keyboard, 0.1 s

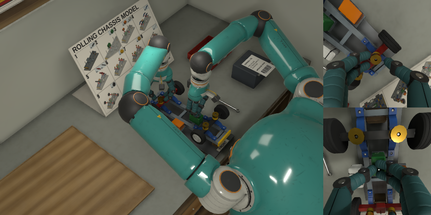R 113 1208 1073, 0 100 0, -62 0 -78, 0, tips 0 -9 144, 12 5 144, -12 5 144. L -20 1190 1134, 0 100 0, -100 0 -5, 25, tips 0 22 145, 12 -20 146, -12 -21 146. Base. Camera 1315, -1 74 67, 100 1 0

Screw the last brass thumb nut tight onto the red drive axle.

R> thumb 0 1 -1 L> f1 s1 q6
